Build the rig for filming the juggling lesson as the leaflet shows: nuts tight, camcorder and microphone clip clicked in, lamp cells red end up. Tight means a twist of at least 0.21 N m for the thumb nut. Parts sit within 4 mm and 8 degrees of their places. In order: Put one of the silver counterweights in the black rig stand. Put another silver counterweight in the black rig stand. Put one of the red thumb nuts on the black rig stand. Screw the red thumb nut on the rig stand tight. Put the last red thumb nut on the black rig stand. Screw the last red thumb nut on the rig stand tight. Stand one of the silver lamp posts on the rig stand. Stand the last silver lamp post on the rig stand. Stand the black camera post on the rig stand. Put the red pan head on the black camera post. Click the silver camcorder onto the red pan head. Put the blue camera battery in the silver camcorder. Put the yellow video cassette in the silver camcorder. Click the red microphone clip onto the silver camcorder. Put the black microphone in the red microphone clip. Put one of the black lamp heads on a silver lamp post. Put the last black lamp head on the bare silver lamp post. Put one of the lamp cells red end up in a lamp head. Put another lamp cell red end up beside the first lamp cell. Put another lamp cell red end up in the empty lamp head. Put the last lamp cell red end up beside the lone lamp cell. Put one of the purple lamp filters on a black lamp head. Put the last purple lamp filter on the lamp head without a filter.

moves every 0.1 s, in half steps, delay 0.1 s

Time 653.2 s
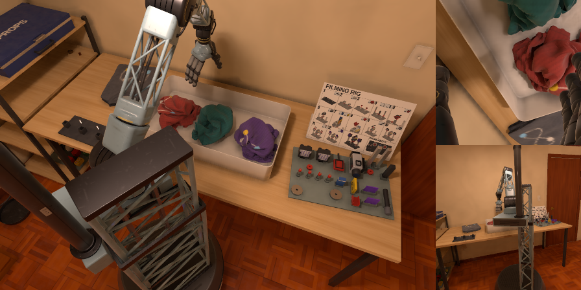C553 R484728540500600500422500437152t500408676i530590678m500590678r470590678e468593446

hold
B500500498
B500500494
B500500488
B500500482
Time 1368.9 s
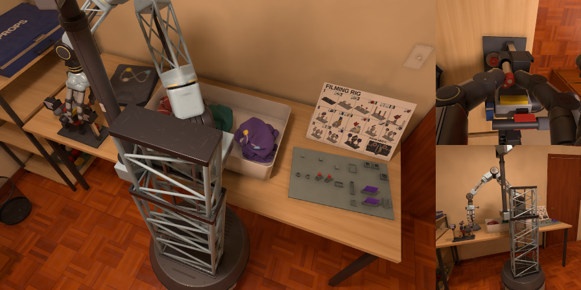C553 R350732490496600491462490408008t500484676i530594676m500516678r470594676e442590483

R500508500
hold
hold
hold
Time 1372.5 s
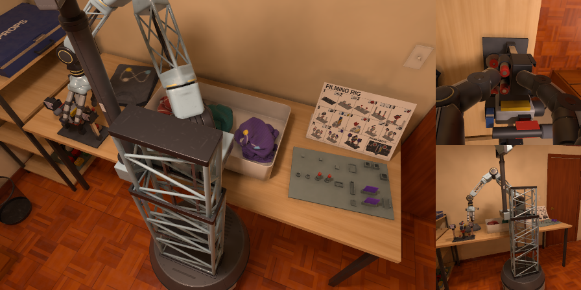C553 R350737490496600491462490408020t500477675i530622659m500521678r470624657e440592484

hold
R500494500t500496500m500504500e498492490
R500484500
R503470499
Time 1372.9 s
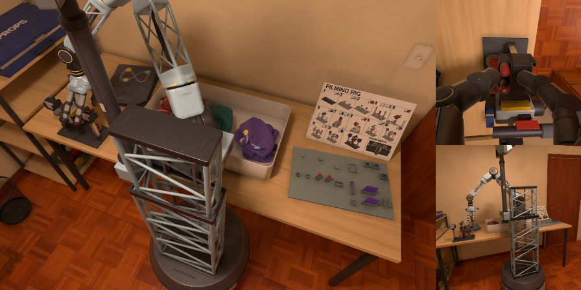C553 R350736490496599491462490408024t500476675i530622659m500523678r470625657e440592484

R509456504
R531456515
R561470529
R592488544
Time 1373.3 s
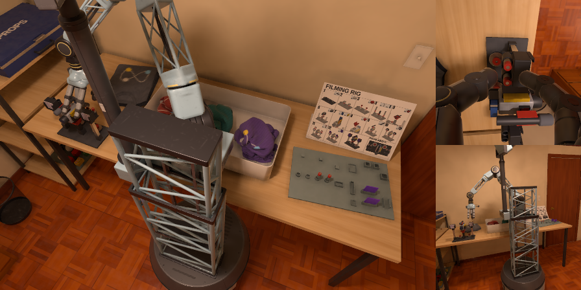C553 R354728492496600491462490408028t500473675i530622659m500525678r470625657e444588480

R608496556
R624500561500504500500e569470480
R638496568500512500500e562462459
R652494572500526500500
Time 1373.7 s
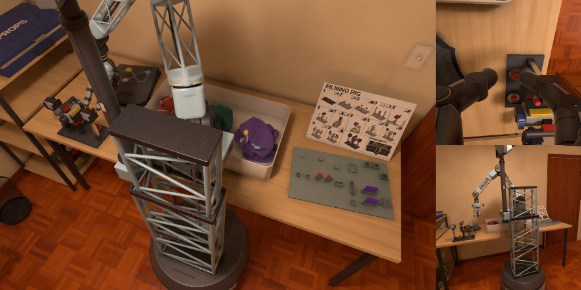C553 R377728504495600491460490409028t500473675i530622659m500525678r470625657e459582478

R664492574501544498500
R674494572499554497500
R671494564501558498500
R672496553501558498500
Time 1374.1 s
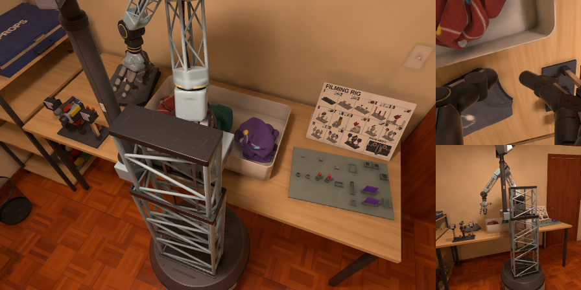C553 R411726518493599493434490426028t500473675i530622659m500525678r470625657e474575469

R677500543501558498500
R680502531499556497500
R680502522499556497500
R678500512499558497500
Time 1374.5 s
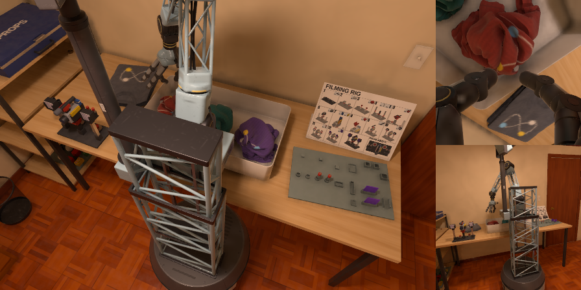C553 R447726526490599496410490458028t500473675i530622659m500525678r470625657e487571461

R682500500500558496500
R684500486500558496500
R683500474501556498500
R681500460501556498500
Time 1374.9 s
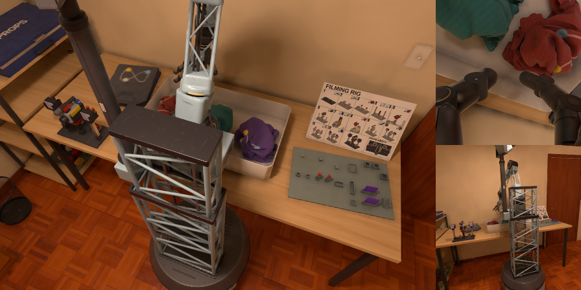C553 R485726525491600500400491499028t500473675i530622659m500525678r470625657e496569452

R678500443499558497500
R672498432497558496500e516492461
R670498426499558497500
R669498425500556496500
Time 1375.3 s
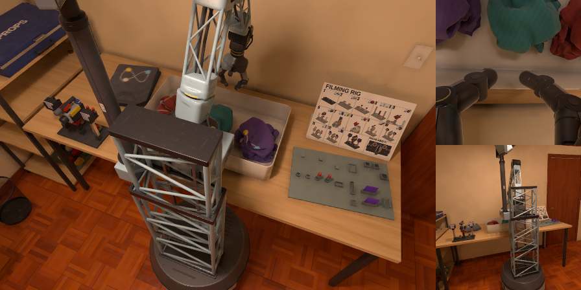C553 R521726514491600504408490539028t500473675i530622659m500525678r470625657e502567443

R666498422497556496500
R660498419497558496500
R656500410497558496500
R651502402499558497500
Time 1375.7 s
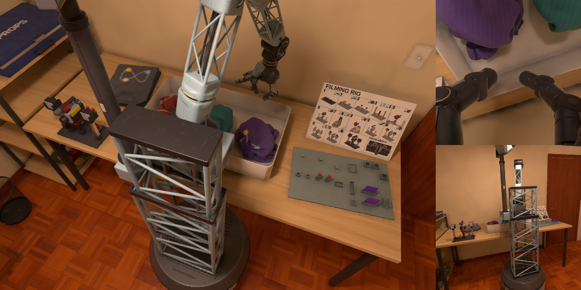C553 R555726497494600506432491572028t500473675i530622659m500525678r470625657e509567438

R648502395499556497500
R644502389496556498500
R639500380496558498500
R627498368496558498500
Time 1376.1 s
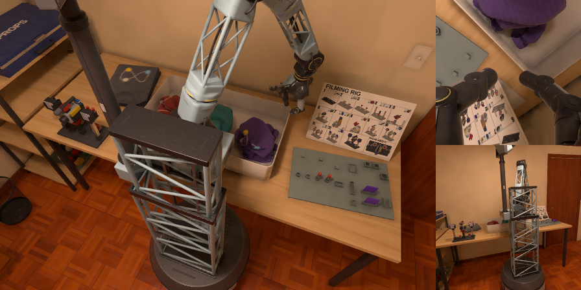C553 R585726475496600508466492594028t500473675i530622659m500525678r470625657e519569434

R611500356499558497500
R598504350499556497500
R593508347498556499500
R584530361496550498500
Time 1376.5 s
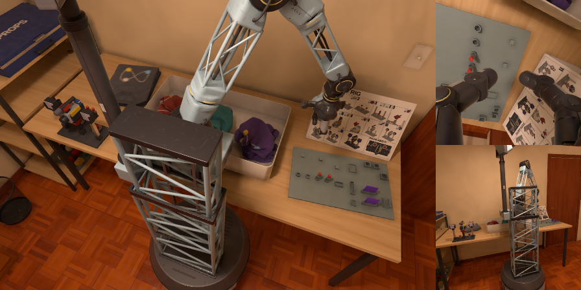C553 R607726445500600508507492599028t500473675i530622659m500525678r470625657e528572428

R562576384496540498500
R538616421498524499500
R520634463
R507632495
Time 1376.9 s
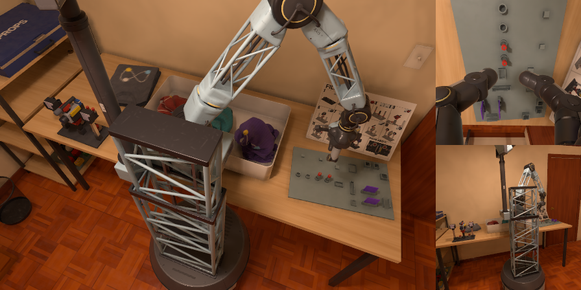C553 R619743423501600507532493595028t500473675i530622659m500525678r470625657e545580423

R498620508
R498604508
R498586504
R497566505
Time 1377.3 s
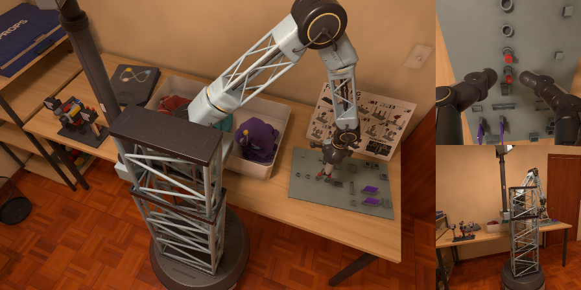C553 R619766423501600507531493595028t500473675i530622659m500525678r470625657e562594422

R498546504
R500528504
hold
R499502502
